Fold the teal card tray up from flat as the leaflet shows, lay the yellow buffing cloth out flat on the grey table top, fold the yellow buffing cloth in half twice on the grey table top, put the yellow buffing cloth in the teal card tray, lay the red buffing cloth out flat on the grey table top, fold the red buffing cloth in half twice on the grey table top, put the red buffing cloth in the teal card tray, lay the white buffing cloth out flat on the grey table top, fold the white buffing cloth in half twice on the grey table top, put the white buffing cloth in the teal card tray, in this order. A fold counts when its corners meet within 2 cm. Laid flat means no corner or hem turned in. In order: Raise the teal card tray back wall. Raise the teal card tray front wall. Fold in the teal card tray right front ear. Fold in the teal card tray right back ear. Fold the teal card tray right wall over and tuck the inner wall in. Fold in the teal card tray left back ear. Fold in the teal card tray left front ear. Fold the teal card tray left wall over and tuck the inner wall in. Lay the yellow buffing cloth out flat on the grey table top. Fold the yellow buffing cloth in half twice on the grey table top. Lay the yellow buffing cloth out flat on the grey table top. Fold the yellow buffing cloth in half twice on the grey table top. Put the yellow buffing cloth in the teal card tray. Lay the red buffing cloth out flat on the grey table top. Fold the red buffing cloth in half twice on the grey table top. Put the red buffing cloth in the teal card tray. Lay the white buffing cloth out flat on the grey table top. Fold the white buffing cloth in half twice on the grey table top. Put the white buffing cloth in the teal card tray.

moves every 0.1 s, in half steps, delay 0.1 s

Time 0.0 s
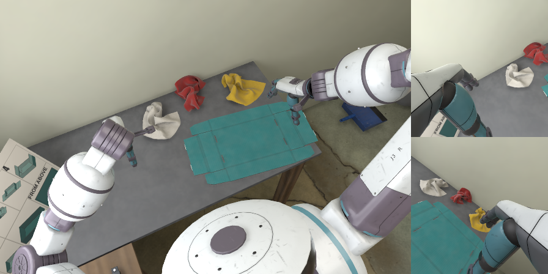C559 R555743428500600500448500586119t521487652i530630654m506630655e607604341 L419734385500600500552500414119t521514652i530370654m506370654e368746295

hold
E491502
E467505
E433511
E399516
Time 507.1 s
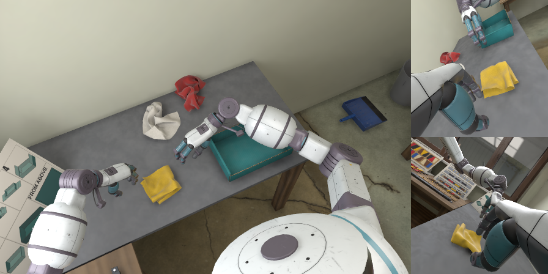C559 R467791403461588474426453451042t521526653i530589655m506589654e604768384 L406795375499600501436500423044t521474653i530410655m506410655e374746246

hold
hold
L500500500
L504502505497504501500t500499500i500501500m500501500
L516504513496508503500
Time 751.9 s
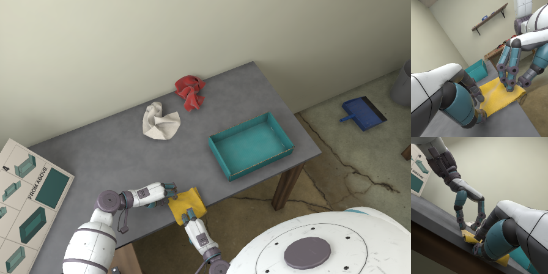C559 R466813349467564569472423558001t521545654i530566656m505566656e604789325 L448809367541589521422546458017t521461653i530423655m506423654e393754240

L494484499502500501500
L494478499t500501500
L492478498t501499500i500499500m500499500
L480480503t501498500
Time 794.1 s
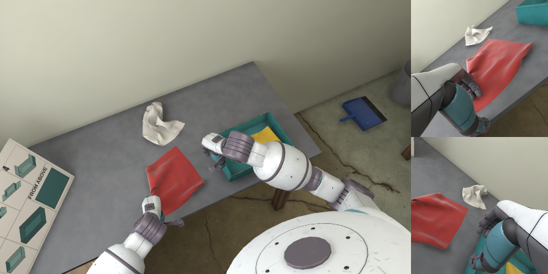C559 R492780395502600497444504583052t521521653i530594655m506594655e607774352 L438811350500600497531497405052t521478653i530406654m506406654e389747225

R476526485
R470532484
R469534486 Li500499501
R469534486e484512491
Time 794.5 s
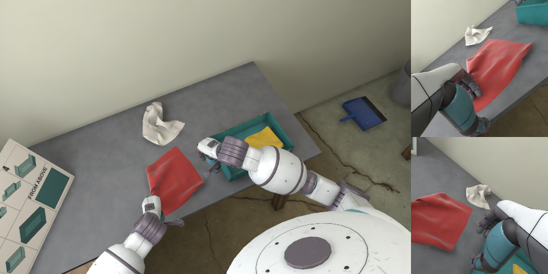C559 R488785393502600497444504583052t521521653i530594655m506594655e604776350 L438811350500600497531497405052t521478653i530406654m506406654e389747225

R470534484
R469534486
R469534486
R469534486 Li501499500
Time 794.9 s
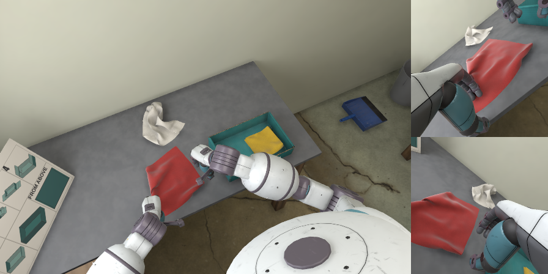C559 R481792390503600497444504583052t521521653i530594655m506594655e600779348 L438811350500600497531497405052t521478653i530406655m506405654e389747225

R472532485
R476536485 Li501498500
R481540489 Li500498500
R484544491
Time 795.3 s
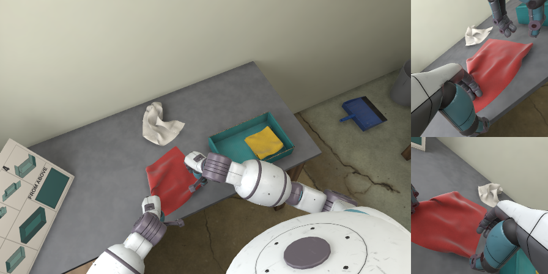C559 R475799387502600497444504583052t521521653i530594655m506594655e596781345 L438811350500600497531497405052t521478653i530406655m506405654e388747225

R486544492
R489540494
R492532498
R496520498
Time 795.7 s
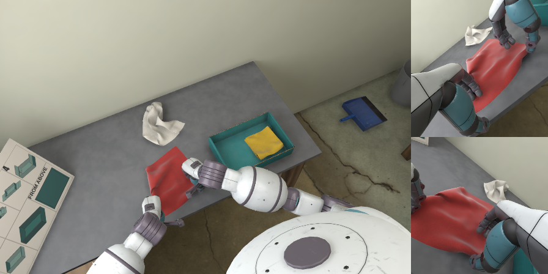C559 R472808385503600497444504583052t521521653i530594655m506594655e595784342 L438811350500600497531497405052t521478653i530406655m506405654e389747225

hold
hold
hold
hold
